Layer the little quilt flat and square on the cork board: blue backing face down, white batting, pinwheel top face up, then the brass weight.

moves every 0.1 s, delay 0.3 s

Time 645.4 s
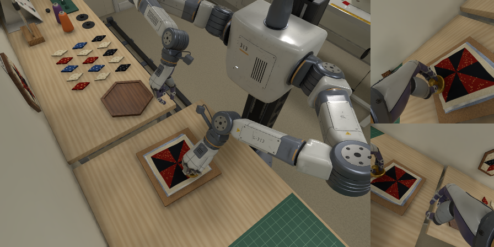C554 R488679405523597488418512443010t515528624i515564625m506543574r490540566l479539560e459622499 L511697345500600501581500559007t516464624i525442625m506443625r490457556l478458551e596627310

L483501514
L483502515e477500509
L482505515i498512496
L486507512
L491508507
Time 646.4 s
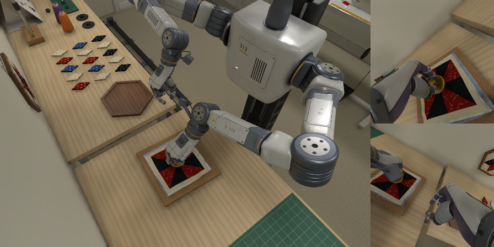C554 R488679405523597488418512443010t515528624i515564625m506543574r490540566l479539560e459623499 L498702355500600501580500559007t515464624i525442625m506442625r490457556l478458551e578630315

hold
L501500500
L501502500
L501503500
L500503500
L500503500
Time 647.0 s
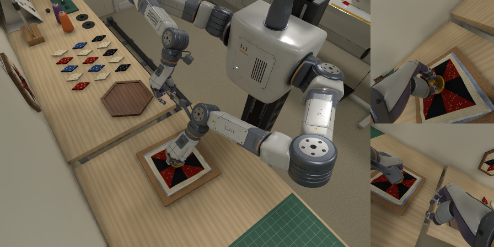C554 R488679405523597488418512443010t515528624i515564625m506543574r490540566l479539560e459623499 L498703355499600501581500559007t515464624i525442625m506442625r490457556l478458551e578631315

L500503500
L501502500
L500502500
hold
L500501500
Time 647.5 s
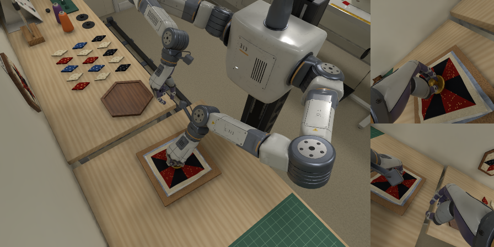C554 R488679405523597488418512443010t515528624i515564625m506543574r490540566l479539560e459623499 L498705355499600501580500559007t515464624i525442625m506442625r490457556l478458551e578632315

hold
hold
hold
L500501500t501490497i498507498m500504498
Lt500501500i500501500m500501500
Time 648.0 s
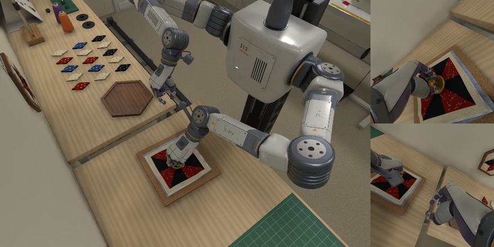C554 R488679405523597488418512443010t515528624i515564625m506543574r490540566l479539560e459623499 L498705355499600501581500559007t515465624i525442625m506443625r490457556l478458551e578632315

Lt500502500i500498500m500498500
Lt500504500i500496500m500495500
Lt500509500i500488500m500488500r500501502l500501501
Lt500520499i500481499m500482500r501504504l500500503
Lt500515500i500479499r500501505l500501503
Lt500508500i499490499r500501503l501502506
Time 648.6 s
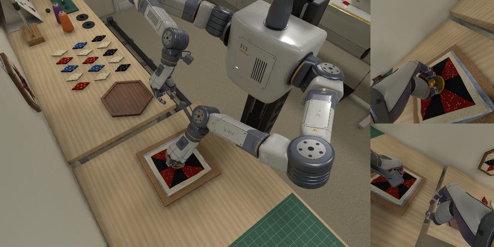C554 R488679405523597488418512443010t515528624i515564625m506543574r490540566l479539560e459623499 L498706355499600501581500559019t515470624i525437626m506437625r490457556l478458551e578632315

Lt500501500i499499500r500499504
Li499503500l500500503
Li500503501r500500503l500500502
hold
Lr500500502
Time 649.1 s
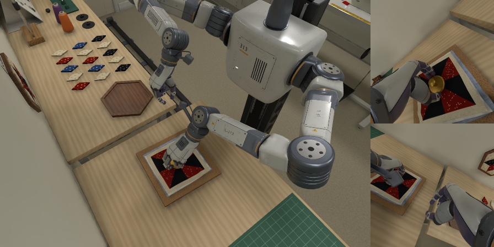C554 R488679405523597488418512443010t515528624i515564625m506543574r490540566l479539560e459623499 L498706355499600501581500559048t515485624i524421625m506422625r490459563l478460558e578632315

Lr500500501
Lr500501501
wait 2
L501497500e500494500
L501493500
L500488501
L500487501
L500484500
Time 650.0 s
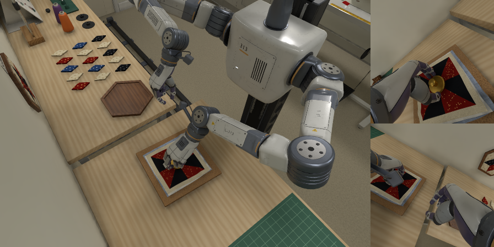C554 R488679405522597488418512443010t515528624i515564625m506543574r490540566l479539560e459622499 L498705355499600501580500559047t515484624i524423626m506422625r490460566l478461559e578630315

L501484499
L501485499
L502487499
L502491499
L502494499
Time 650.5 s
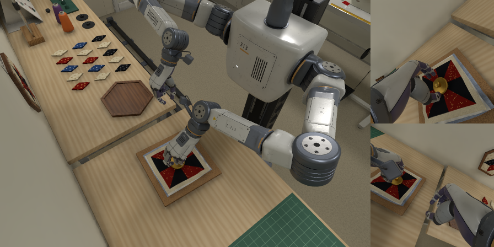C554 R488679405523597488418512443010t515528624i515564625m506543574r490540566l479539560e459622499 L498698355499600501581500559047t515484624i524423626m506422625r490460566l478461559e579627315

L501497499
hold
hold
hold
Rt500487500i499514500 L505496497501500500500t500512501i500488500m500488501
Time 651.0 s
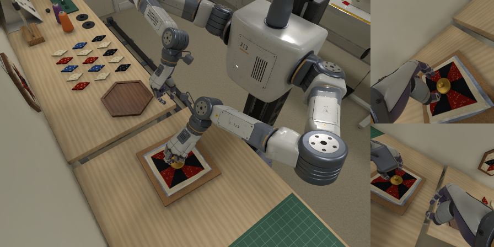C554 R488679405523597488418512443010t515528624i515564625m506543574r490540566l479539560e459622499 L499694354499600501581500559047t515484624i524423626m506422625r490460566l478461559e581626315

R500499501t500475500i499526500 L511492494502500501500t500523501i500476500m500476501
R500498502t500467500i499534500 L520486488503500501500t500524499i499477499m500474500e529492492
R500497504t501474499i501525499 L526484485504500501500t500516498m500484499
R500496504t500483498i501515498 L529483483504500501500i500494498
R499495504 L529484483504500501500i500497499
R499496504t500497499 L530486483503500501500
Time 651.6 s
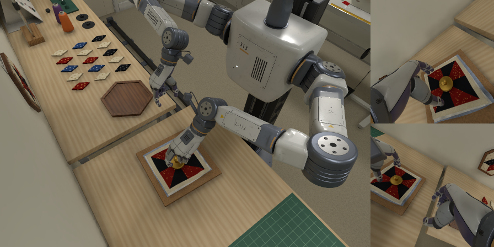C554 R488679406523597488418512443056t515499625i514597626m506543574r490540566l479539560e460623500 L504691351499600503581499559096t515508624i524398625m507397626r490460566l478461559e591623312

R499497504 L531487483503500501500
R500497504 L531487483503500501500e547500498
R500497504 L531488483504500501500
R499497504 L532489483504500501500
R499497504 L532490482503500500500
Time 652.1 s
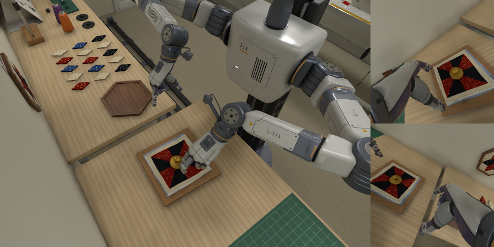C554 R488677408523597488418512443072t515488623i515606624m506543574r490540566l479539560e460623503 L519684343496600509581498559096t515512623i524394624m507394625r490460566l478461559e613624309

R499497504 L532491481503500500500
R500497504 L532492482503500501500
R500496504 L533492481503500501500
R500496504 L532493482503500501500e544511514
R499497504 L529493483
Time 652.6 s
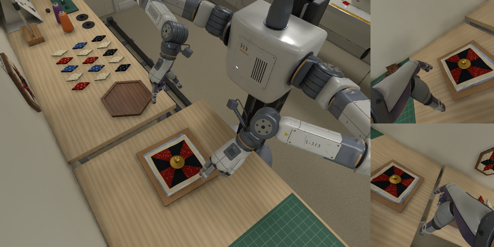C554 R487675410523597488418512443072t515488623i515606623m506543574r490540566l479539560e461623506 L534678335495599515581495559096t515512623i524394624m507394625r490460566l478461559e637628311

R499498504 L524495485502500500500
R500498503 L518496489502500500500
R500498502 L513497492
hold
hold
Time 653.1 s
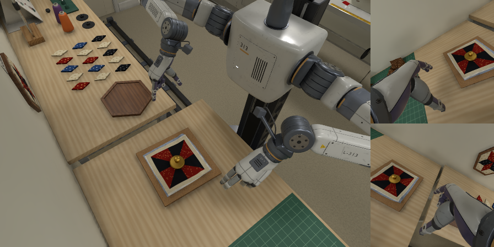C554 R487674412522597488418512443072t515488623i515606623m506543574r490540566l479539560e462624508 L548675327493598519581494559096t515512623i524394624m507394625r490460566l478461559e654634317

R499500500 L500500500
hold
hold
hold
hold
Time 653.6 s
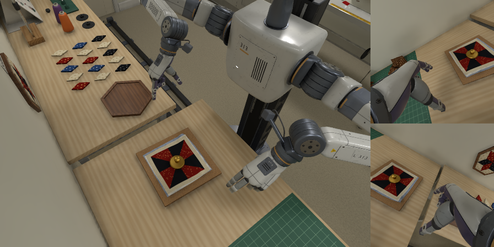C554 R487674412523597488418512443072t515488623i515606623m506543574r490540566l479539560e462624508 L551675326493598520581494559096t515512623i524394624m507394625r490460566l478461559e657635318

hold
hold
hold
hold
hold
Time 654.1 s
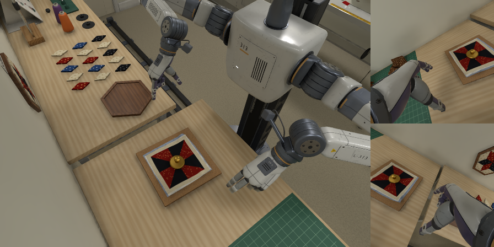C554 R487674412523597488418512443072t515488623i515606623m506543574r490540566l479539560e462624508 L551674326493598520581494559096t515512623i524394624m507394625r490460566l478461559e657635318

hold
hold
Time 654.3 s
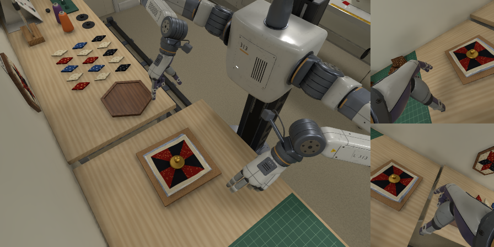C554 R487674412523597488418512443072t515488623i515606623m506543574r490540566l479539560e462624508 L551674326493598520581494559096t515512623i524394624m507394625r490460566l478461559e657635318

hold
hold
hold
hold
hold
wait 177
done
